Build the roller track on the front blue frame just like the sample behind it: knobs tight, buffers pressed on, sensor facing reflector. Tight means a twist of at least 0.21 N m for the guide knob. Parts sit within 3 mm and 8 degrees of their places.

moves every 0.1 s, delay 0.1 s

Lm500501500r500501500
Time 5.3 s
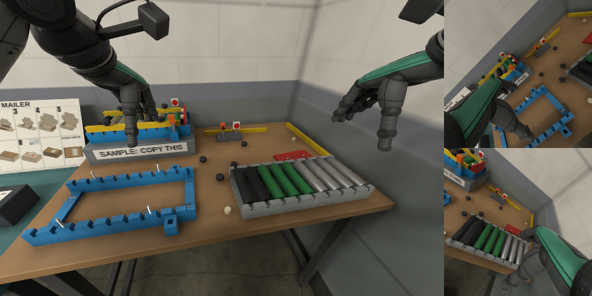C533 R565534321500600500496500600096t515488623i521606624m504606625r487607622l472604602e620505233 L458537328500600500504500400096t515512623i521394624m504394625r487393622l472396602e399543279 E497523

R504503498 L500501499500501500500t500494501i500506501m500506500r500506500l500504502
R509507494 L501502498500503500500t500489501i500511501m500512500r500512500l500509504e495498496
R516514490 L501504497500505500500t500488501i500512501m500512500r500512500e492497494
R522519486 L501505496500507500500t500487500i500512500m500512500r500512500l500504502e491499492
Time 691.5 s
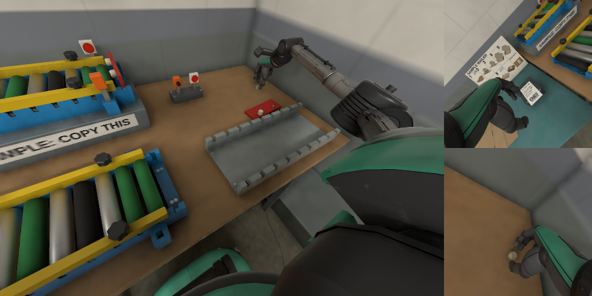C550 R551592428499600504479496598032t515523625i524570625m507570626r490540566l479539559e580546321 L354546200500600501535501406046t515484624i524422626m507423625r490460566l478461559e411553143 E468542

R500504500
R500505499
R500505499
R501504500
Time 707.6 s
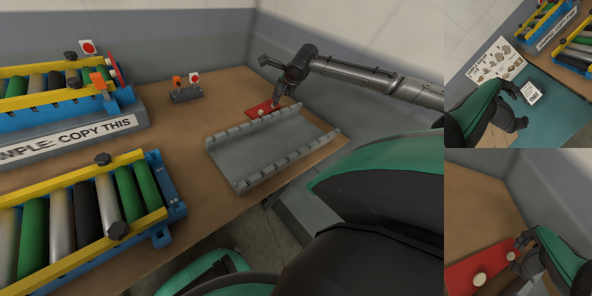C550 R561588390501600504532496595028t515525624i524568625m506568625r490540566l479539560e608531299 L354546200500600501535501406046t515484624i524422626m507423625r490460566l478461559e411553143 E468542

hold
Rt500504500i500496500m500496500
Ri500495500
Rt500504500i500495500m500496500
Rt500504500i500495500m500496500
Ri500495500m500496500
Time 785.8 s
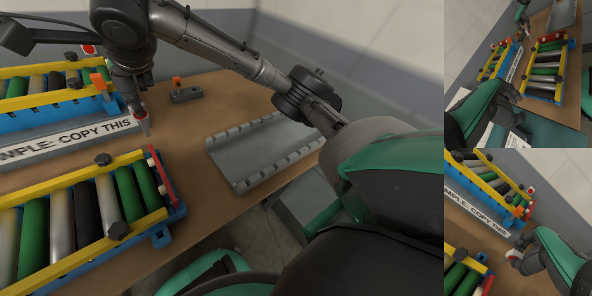C550 R455559324499600500444500583012t515531624i523558625m506559625r490543556l478542551e546545329 L384546232500600500477500403024t515473624i521434625m504434625r487433622l472431610e407536142 E468542

R482506482e479500498
R488506488e489496499
R492507491e494494500
R494505493e496494500
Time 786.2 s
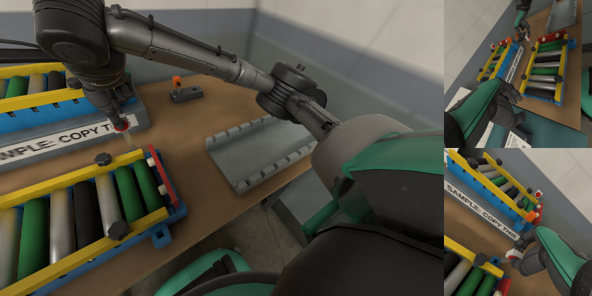C550 R448562317499600500445500583012t515531624i523558625m506559625r490543556l478542551e536544328 L384546232500600500477500403024t515473624i521434625m504434625r487433622l472431610e407537143 E468542

R497504495e498498500
hold
R500499500
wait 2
R500500500
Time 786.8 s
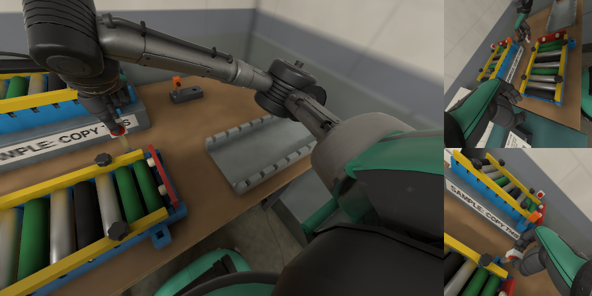C550 R447563315499600500444500583012t515531624i523558625m506559625r490543556l478542551e535542328 L384546232500600500477500403024t515473624i521434625m504434625r487433622l472431610e407536142 E468542

hold
R500501500
R501501500500501500500
R501502501500502501500
R501503500500503501500
R501503500500503500500
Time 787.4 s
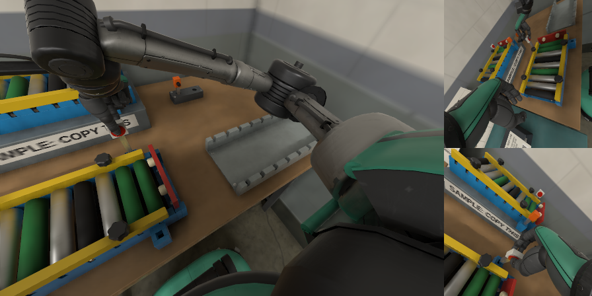C550 R447564316499600500446499584012t515531624i523558625m506559625r490543556l478542551e535543328 L384546232500600500477500403024t515473624i521434625m504434625r487433622l472431610e407536142 E468542

R500503499500502500500
R500503499501502500500
R501502500501502500500t504520494i498489496m500492497
R501502500500502500500
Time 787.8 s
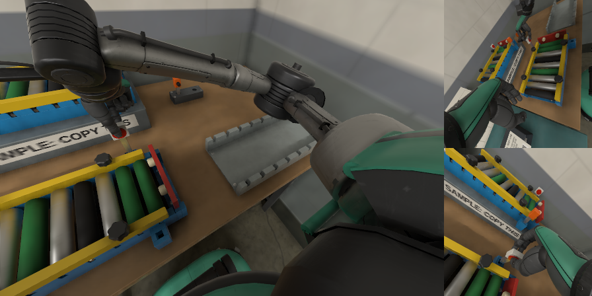C550 R447566315498600501449499586012t515531624i523558625m506559625r490543556l478542551e535543328 L384546232500600500477500403024t515473624i521434625m504434625r487433622l472431610e407536142 E468542

hold
R500501500500501500500
hold
hold
